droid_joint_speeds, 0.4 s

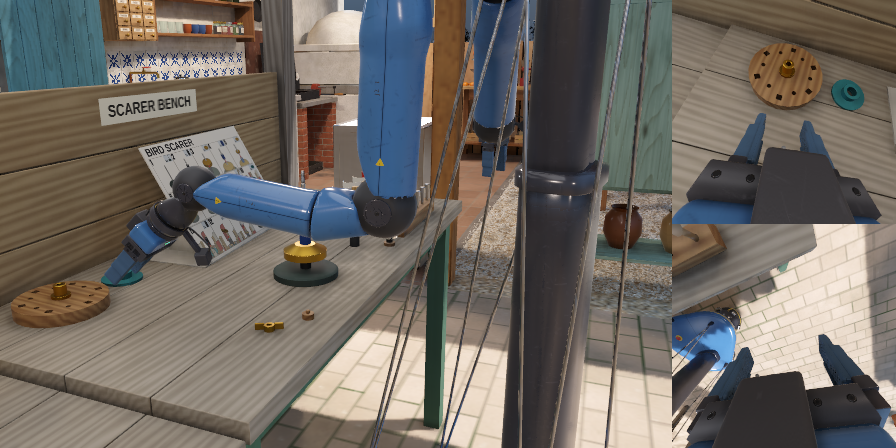R joints 72 27 79 0 -106 -72, 242 -703 126, 0 0 -100, 0 -100 0, 94. L joints 17 -5 104 0 -53 0, 540 356 91, 68 21 -70, 29 -96 0, 50. Torso joints 739. Base. Camera -360 993 464, 54 -79 -27, -83 -56 -2

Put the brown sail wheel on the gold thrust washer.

[0.00, 0.00, 0.00, 0.00, 0.00, 0.00, 0.00, 0.00, 0.45, -0.60, 0.00, 0.16, 0.00, 0.47, 0.000, 0.000, 0.000, 0.000]
